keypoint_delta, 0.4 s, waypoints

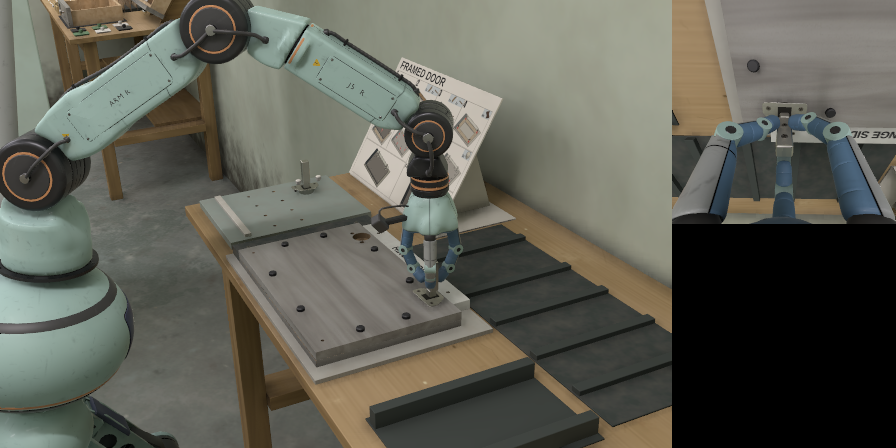R 120 640 1188, 0 100 -1, 11 1 99, 14, tips 0 -14 146, 13 7 146, -14 8 146. Base. Camera 699, -2 41 91, 100 5 0

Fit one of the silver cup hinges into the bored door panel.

R500502500501500514499500486t499521488i474487482m527484479 B500500500
